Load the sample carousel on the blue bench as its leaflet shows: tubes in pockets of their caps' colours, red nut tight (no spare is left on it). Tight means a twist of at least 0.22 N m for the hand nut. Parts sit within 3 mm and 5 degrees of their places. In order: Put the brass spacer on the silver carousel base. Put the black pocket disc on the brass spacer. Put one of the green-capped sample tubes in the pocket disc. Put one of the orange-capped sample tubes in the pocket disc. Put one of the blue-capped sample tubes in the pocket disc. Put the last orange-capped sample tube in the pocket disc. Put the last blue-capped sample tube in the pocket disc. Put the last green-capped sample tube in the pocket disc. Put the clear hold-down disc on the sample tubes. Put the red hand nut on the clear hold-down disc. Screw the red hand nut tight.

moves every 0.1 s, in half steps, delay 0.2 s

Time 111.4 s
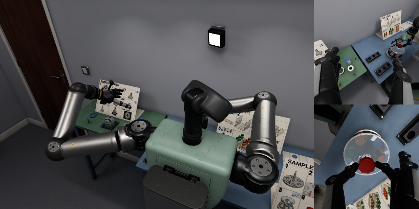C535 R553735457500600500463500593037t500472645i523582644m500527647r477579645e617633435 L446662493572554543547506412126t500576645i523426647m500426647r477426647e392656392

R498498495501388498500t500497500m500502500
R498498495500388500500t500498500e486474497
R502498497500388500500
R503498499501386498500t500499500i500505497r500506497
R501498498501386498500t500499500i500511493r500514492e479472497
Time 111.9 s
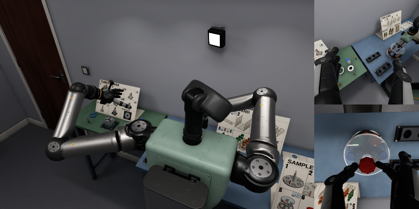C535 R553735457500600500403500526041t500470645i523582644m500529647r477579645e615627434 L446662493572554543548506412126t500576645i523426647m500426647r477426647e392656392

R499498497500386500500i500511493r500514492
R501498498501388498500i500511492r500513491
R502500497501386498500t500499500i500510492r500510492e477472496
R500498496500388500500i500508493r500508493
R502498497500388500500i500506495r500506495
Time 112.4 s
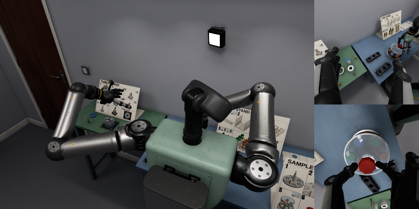C535 R554735457500600500430500428042t500469645i523595636m500530647r477595636e611620432 L446662493572554543547506412126t500576645i523426647m500426647r477426647e392656392

R501498498501386498500e473472494
R501498498501386498500
R500498496501386498500e470472492
R499498497500386500500
R499498497500388500500
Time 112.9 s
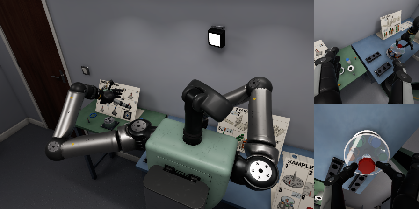C535 R554735457500600500528500404043t500469645i523602629m500530647r477602629e604612431 L446662493572554543547506412126t500576645i523426647m500426647r477426647e392656392

R502498497501388498500
R502500497501388498500e488492498
R501500498500388500500e502504501
R501498498500388500500e502502501
R502498497501386498500e499500502
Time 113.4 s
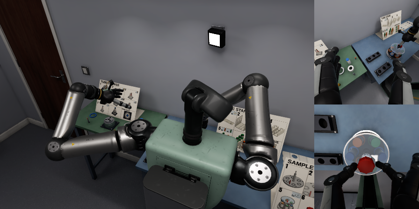C535 R554735457501600500597499477043t500469645i523602629m500530647r477602629e599607429 L446662493572554543547506412126t500576645i523426647m500426647r477426647e392656392

R502498497501386498500e497500501
R500498496500388500500e499502502
R501498498500386500500e497498501
R501500498501394498500
R501500498501432498500
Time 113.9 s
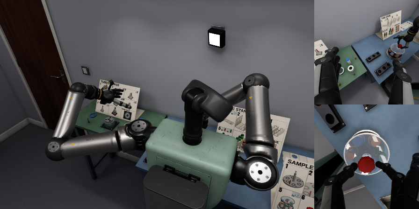C535 R554734457500600500568500574043t500469645i523602629m500530647r477602629e599607429 L446662493572554543547506412126t500576645i523426647m500426647r477426647e392656392

hold
R502498497
R502498497
hold
hold
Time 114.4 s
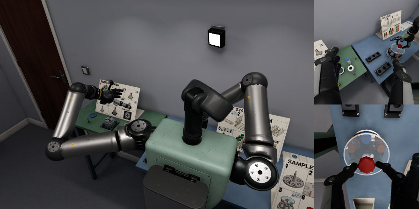C535 R554735457500600500533500594043t500469645i523602629m500530647r477602629e597605428 L446662493572554543548506412126t500576645i523426647m500426647r477426647e392656392

Rt500503500m500496500
R499498497500504500500t500504500m500495500
R502498497500506500500t500504500m500495500
R502500497500510500500t500504500m500499500
R502500497502516501500t500501500m500496499
R502498497502526501500t500506499i500496503m500488497r500497503
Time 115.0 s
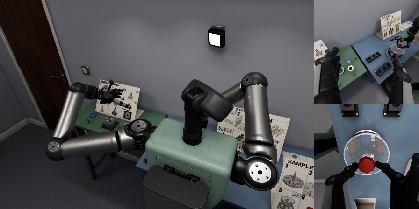C535 R554735457500600500535500594038t500471645i523602629m500527647r477602629e597605428 L446662493572554543547506412126t500576645i523426647m500426647r477426647e392656392

R501498498499560502500t500511497i500494505m500481494r500494505
R499500497499594502500t500512496i500494505m500480493r500494505
R499500497499610502500t500514496i500494505m500480493r500494505
R501498498502614501500i500494505m500481494r500494505
R501498498502614501500i500493505r500493505e519524506
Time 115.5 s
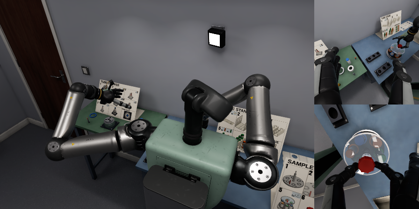C535 R554735457500600500573500569034t500472645i523597633m500524646r477598633e601609430 L446662493572554543547506412126t500576645i523426647m500426647r477426647e392656392

R501498498499616502500i500493504r500493505
R503498499499614502500i500493504r500494504
R503500499500614500500i500493504r500495503
R503498499500614500500i500493504e514524508
R504498500500614500500i500493503
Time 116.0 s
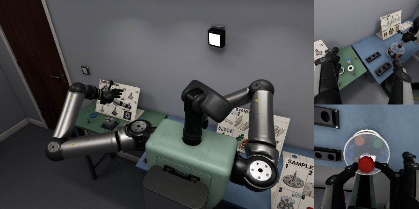C535 R553735457500600500595500469034t500472645i523587640m500524646r477589640e608616432 L445662493572554543548506412126t500576645i523426647m500426647r477426647e392656392

R504500500502614501500i500495502r500498501
R505500498502614501500e516526504
R505500498500616500500i500498501r500497501
R505500498499616502500
R506500497500614500500r500497501e511526504
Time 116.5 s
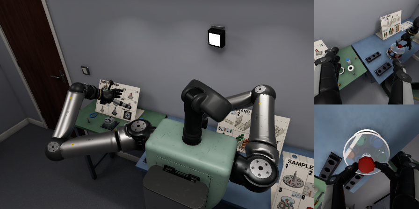C535 R553735457500600500520500402034t500472645i523579644m500524646r477584642e613624433 L445662493572554543548506412126t500576645i523426647m500426647r477426647e392656392

R506500497500614500500r500496502
R506500497500614500500
R507500495500614500500e507524504
R506500494500614500500e501508503
R506500494500612500500e497496501
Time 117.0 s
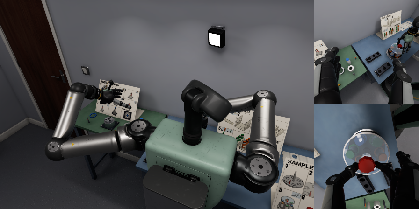C535 R553735457500600500424500435034t500473645i523577645m500525646r477579645e617632434 L446662493572554543547506412126t500576645i523426647m500426647r477426647e392656392

R504500493500612500500e499504502
R503500495500614500500e499502502
R503500495499614502500e495498502
R503500495499612502500
R501500494500614500500e499504502
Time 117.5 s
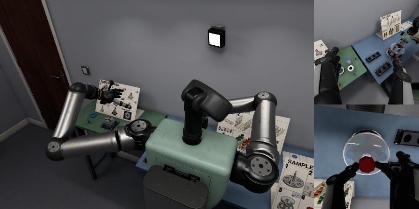C535 R553735457500600500407500536034t500474644i523577645m500525646r477578645e617633435 L446662493572554543547506412126t500576645i523426647m500426647r477426647e392656392

R500500496500606500500e495494502
R500500496500566500500
R502500497500524500500
Rt500510497m500482495r500499500
Rt500509498m500484496
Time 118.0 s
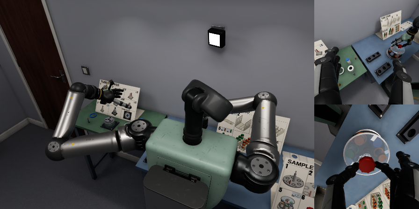C535 R554735457500600500471500596034t500474644i523577645m500525646r477578645e617633435 L446662493572554543547506412126t500576645i523426647m500426647r477426647e392656392

Rt500505499m500490498
R499500497500498500500t500502499m500496499r500501500
R499500497500494500500t500500499m500500499
R502500497500484500500t500500499m500501500
R502500497500468500500t500499500e494488499
R499498497500434500500m500501500
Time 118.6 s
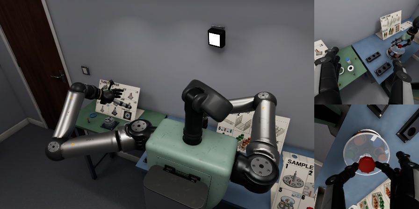C535 R554735457500600500470500595037t500472644i523577645m500527646r477578645e617633435 L446662493572554543547506412126t500576645i523426647m500426647r477426647e392656392

R499496497500402500500t500497501m500502500
R500498496500388500500t500497500e485474498
R499498497500388500500t500498500
R501498498501388498500i500508496m500501500r500508496
R501498498503386499500t500499500i500516491r500514492e484472496
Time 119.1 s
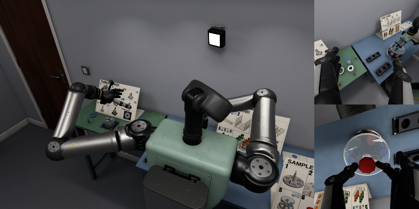C535 R553735457500600500412500548041t500470645i523577645m500529647r477578645e615628434 L446662493572554543547506412126t500576645i523426647m500426647r477426647e392656392

R502500497500386500500i500517490r500517489
R501498498500386500500i500516490r500515489e480470495
R501498498501386498500i500510493r500511492
R502498497501386498500i500507495r500507495
R502498497501386498500e478472494
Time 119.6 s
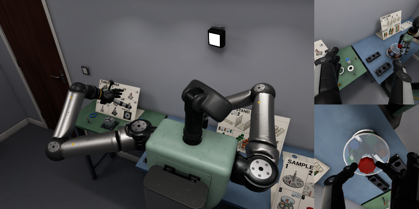C535 R554735457500600500415500447043t500469645i523597634m500530647r477597634e611621433 L446662493572554543547506412126t500576645i523426647m500426647r477426647e392656392

R501498498501388498500r500501499
R499498497500388500500i500502498
R500498496500386500500e474474492
R502498497501386498500r500502498
R502498497501386498500i500503497
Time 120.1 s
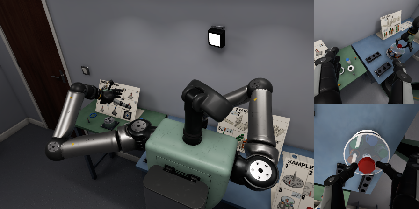C535 R553735457500600500506500400043t500469645i523601631m500530647r477601631e605614431 L446662493572554543547506412126t500576645i523426647m500426647r477426647e392656392

R499498497500386500500
R501498498500386500500r500503497e488490498
R501500498501388498500
R502500497501386498500e497502501
R502498497501386498500
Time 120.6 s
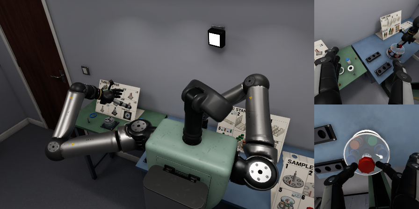C535 R553735457500600500590500457043t500469645i523601631m500530647r477601631e600608429 L446662493572554543547506412126t500576645i523426647m500426647r477426647e392656392

R502498497500386500500e504504500
R501498498500388500500
R501500498500388500500e503504504
R501498498501386498500
R500498496501394498500
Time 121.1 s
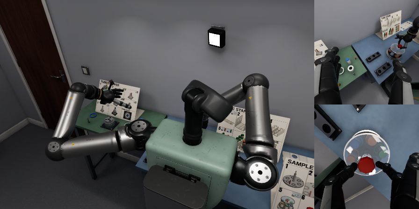C535 R554735457500600500581500558043t500469645i523601631m500530647r477601631e599607429 L446662493572554543547506412126t500576645i523426647m500426647r477426647e392656392

R500498496501434498500
R502498497500476500500
hold
hold
hold
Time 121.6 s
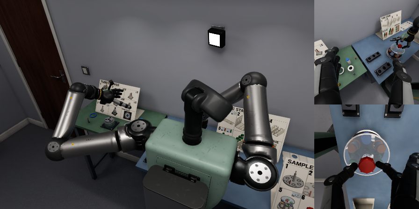C535 R554735457500600500533500595043t500469645i523601631m500530647r477601631e596605428 L445662493572554543548506412126t500576645i523426647m500426647r477426647e392656392

hold
Rt500503500i500502498m500496500r500502498
R499498497500504500500t500504500m500495500
R499500497500508500500t500504500m500495500
R502500497502510501500t500504500m500495500
R502498497502514501500t500502500m500495499
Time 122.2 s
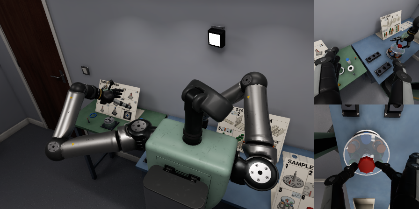C535 R554735457500600500534500594039t500471645i523600631m500527647r477600632e596605428 L446662493572554543547506412126t500576645i523426647m500426647r477426647e392656392

R502498497500526500500t500506498i500500499m500488496r500500499
R499500497500560500500t500511497i500497503m500482494r500497503
R499500497499594502500t500506499i500494505m500489497r500494505
R501498498501610503500t500505499i500494504m500491498r500494504
R501498498501616503500t500506499i500494504m500489497r500494504
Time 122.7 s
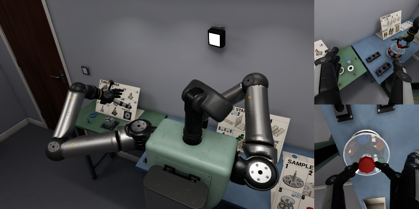C535 R554735457500600500558500582035t500473644i523597634m500525646r477597634e599607429 L446662493572554543547506412126t500576645i523426647m500426647r477426647e392656392

R501498498500616500500t500508498i500495503m500487496r500496503e520526509
R501498498500614500500t500510497i500493504m500485495r500494504
R501500498499614502500t500511497i500493504m500484495
R501500498499614502500t500513496i500493504m500482494r500498501e517526507
R503498499500614500500i500494503r500499501
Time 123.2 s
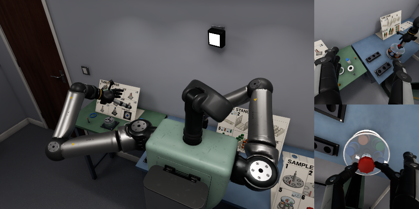C535 R553735457500600500600500491035t500472645i523589640m500524646r477590640e606614431 L446662493572554543547506412126t500576645i523426647m500426647r477426647e392656392

R503498499500614500500r500498501
R503498499500614500500i500497501r500499501
R503500499502614501500i500497501r500501499e515526506
R505500498502614501500r500501499
R505498498500616500500r500502499
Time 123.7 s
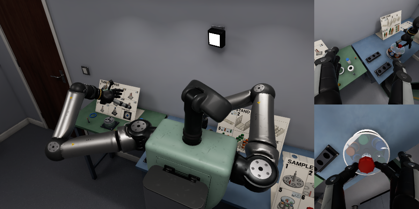C535 R553735457500600500540500408034t500472645i523580644m500524646r477585642e612622433 L445662493572554543548506412126t500576645i523426647m500426647r477426647e392656392

R505498498499616502500e511526504
R505500498500614500500
R505500496500614500500
R505500496500612500500
R505500496500612500500e505518503
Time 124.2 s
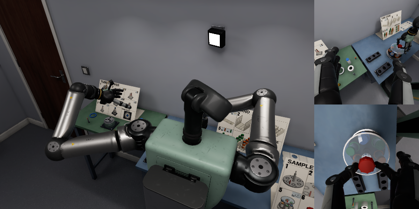C535 R553735457500600500439500421034t500473644i523578645m500525646r477587642e615629434 L446662493572554543547506412126t500576645i523426647m500426647r477426647e392656392

R503498495500614500500e496492500
R503500495500614500500
R503500495500612500500e499504502
R503498495499614502500e496492500
R501500494499614502500
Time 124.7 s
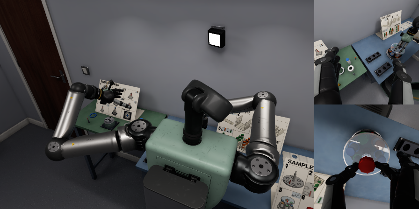C535 R553735457500600500401500515034t500473644i523578645m500525646r477587641e617633435 L446662493572554543547506412126t500576645i523426647m500426647r477426647e392656392

R500500496500612500500e503516504
R500498496502606501500e497498501
R500498496502566501500e491484500
R500500496500524500500
Rt500509497m500484495
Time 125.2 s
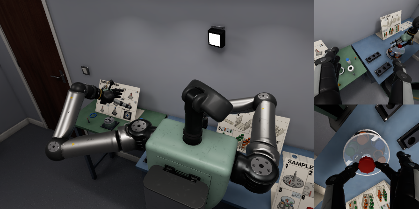C535 R553735457500600500463500593034t500473644i523578645m500525646r477587641e617634435 L446662493572554543547506412126t500576645i523426647m500426647r477426647e392656392

Rt500505499i500499501m500490498
Rt500504499i500499500m500491498r500501499
Rt500502500i500499500m500497500r500501500
R499498497500494500500t500501500i500501500m500499500
R499498497500484500500t500499500m500500499r500501499
R501500498500468500500m500500499
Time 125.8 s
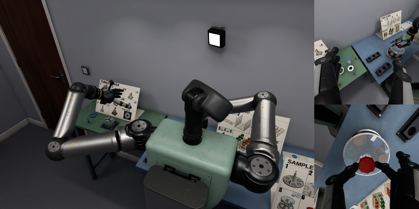C535 R553735457500600500473500596035t500473644i523577645m500526647r477586642e617632435 L446662493572554543547506412126t500576645i523426647m500426647r477426647e392656392

R501500498500434500500t500499500m500501500r500499501
R501498498500404500500t500498500m500502500r500498502e488476498
R502498497501390498500r500499501
R502498497501388498500m500501500r500501500
R502498497500386500500t500499500i500510494m500501500r500508495e486472497
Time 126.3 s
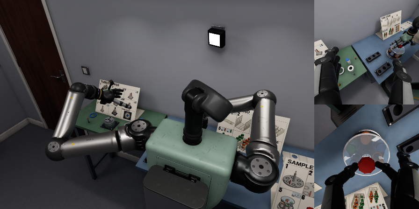C535 R553735457500600500431500573039t500471645i523579645m500528646r477587642e615630434 L446662493572554543547506412126t500576645i523426647m500426647r477426647e392656392

R501498498500388500500t500499500i500517490
R501498498501388498500t500499500i500517489r500511492
R500500496501388498500i500513491r500507494e480472495
R501498498500388500500t500499500i500509493r500505496
R501498498500388500500r500506495
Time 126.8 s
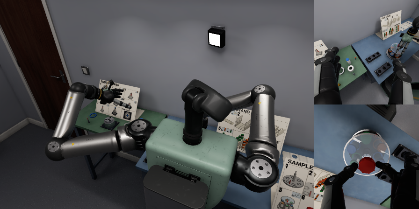C535 R553735457500600500403500476042t500469645i523593637m500529646r477592638e611622433 L446662493572554543547506412126t500576645i523426647m500426647r477426647e392656392

R502498497501388498500r500506495e476470493
R502498497501388498500i500501499
R502498497501386498500i500501499
R499498497500388500500e473474494
R499498497500388500500r500501499
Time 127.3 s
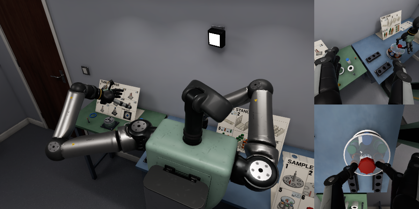C535 R554735457500600500473500404043t500469645i523602630m500529646r477601631e606615431 L446662493572554543547506412126t500576645i523426647m500426647r477426647e392656392

R502498497501386498500
R502500497501388498500
R501498498500388500500e490492497
R502498497500386500500e500502500
R501498498500388500500e502502501
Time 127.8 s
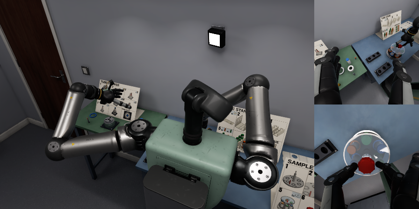C535 R553735457500600500570500428043t500469645i523602629m500529646r477602629e599608430 L446662493572554543547506412126t500576645i523426647m500426647r477426647e392656392

R501500498501388498500e499500502
R502500497501388498500e497500501
R500498496501388498500e497500501
R499498497500394500500e500500500
R501498498500434500500
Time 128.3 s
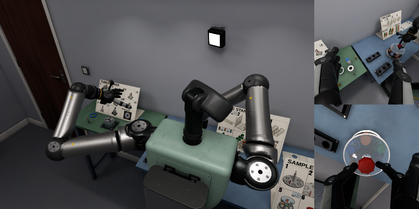C535 R554735457500600500597500526043t500469645i523602629m500529646r477602629e599608429 L446662493572554543547506412126t500576645i523426647m500426647r477426647e392656392

hold
R502498497
hold
Rt500501500m500499500
Rt500504500m500496500
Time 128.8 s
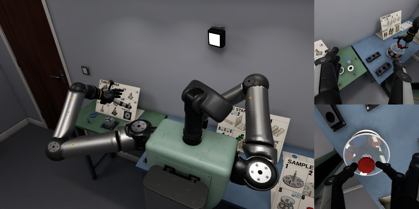C535 R554735457500600500572500569043t500469645i523602629m500529646r477602629e599608429 L446662493572554543547506412126t500576645i523426647m500426647r477426647e392656392

R501498498502504501500
R501498498502506501500t500504500m500496500
R502500497500510500500t500499500m500496500
R502500497500516500500t500504499m500494498
R499498497500526500500t500513497i500496503m500481494r500495504
R499498497500560500500t500522493i500494505m500470488r500494505
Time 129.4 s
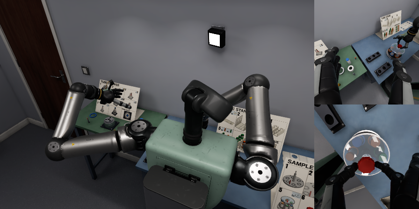C535 R554735457500600500576500565037t500471645i523602629m500526647r477602629e600608429 L446662493572554543547506412126t500576645i523426647m500426647r477426647e392656392

R501498498499596502500t500523492i500494505m500467486r500494505
R501498498501614503500t500524491i500494505m500466485r500494505
R501498498502616501500i500494505r500494505
R501498498500616500500i500493505r500493505e520526509
R501498498499614502500i500493504r500493504
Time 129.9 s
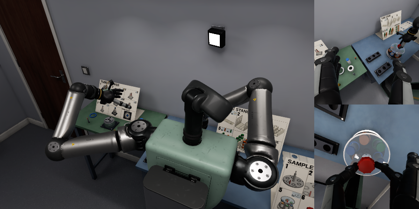C535 R553735457500600500600500495033t500473645i523595636m500524646r477595635e605613431 L446662493572554543547506412126t500576645i523426647m500426647r477426647e392656392

R503498499499614502500
R504500497501616503500i500495503r500494503e518526505
R504500497502616501500i500493504r500493504
R504498497500616500500
R504498497499616502500i500496502r500494503
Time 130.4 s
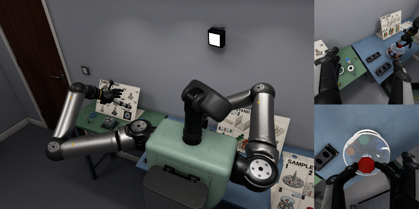C535 R553735457500600500543500410033t500473644i523586641m500524646r477585641e611621433 L446662493572554543547506412126t500576645i523426647m500426647r477426647e392656392

R504500497499616502500e511524504
R505500496500616500500i500498501
R505500496500616500500
R505500496500614500500
R505500496500614500500e510524503
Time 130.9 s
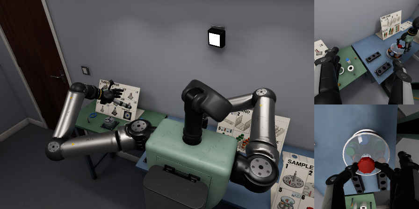C535 R553735457500600500440500420033t500473644i523580644m500524646r477579645e615628434 L446662493572554543547506412126t500576645i523426647m500426647r477426647e392656392

R505500496500616500500
R505500496500614500500e497498501
R504500493500596500500
R503500495500578500500
R505500496500560500500e503510502
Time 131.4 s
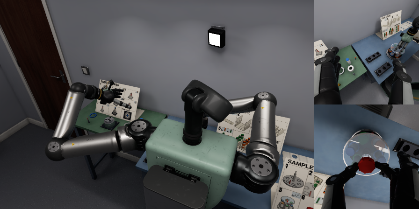C535 R553735457500600500401500511033t500474644i523580645m500525646r477578645e617633435 L446662493572554543547506412126t500576645i523426647m500426647r477426647e392656392

R505500496500542500500
R504500497500524500500
R504500497500510500500
hold
hold
